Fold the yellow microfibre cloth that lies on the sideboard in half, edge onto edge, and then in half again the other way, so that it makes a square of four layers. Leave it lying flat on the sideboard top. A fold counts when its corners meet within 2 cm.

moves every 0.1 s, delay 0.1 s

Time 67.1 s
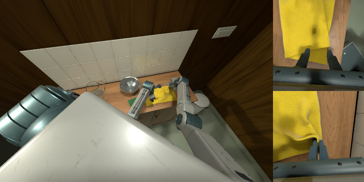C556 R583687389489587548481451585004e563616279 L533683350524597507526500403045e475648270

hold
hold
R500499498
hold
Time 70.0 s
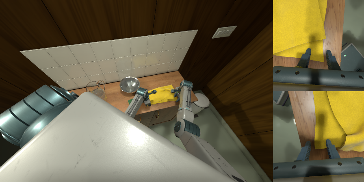C556 R594695355500600500478500598040e563624271 L528693344534594507522500402040e464650262

R500505499 L499506499
R499504499 L499504499
R499502499 L499503499
L500501499
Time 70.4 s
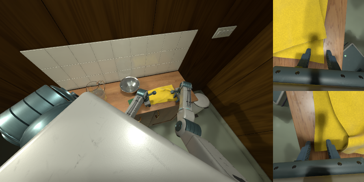C556 R594697355499600500478500598040e564624271 L528696344534594508522500402040e463650262

hold
hold
R499501499499500500493 L500501499500500500493
hold
hold
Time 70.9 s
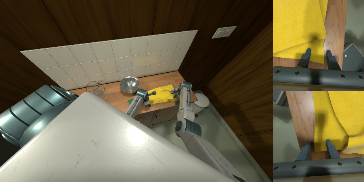C556 R594697356499600500478500598040e564624272 L528696344534594508522501402040e463650262

hold
L500500499499500500493
R500501498500500500493
L500501499499500500493
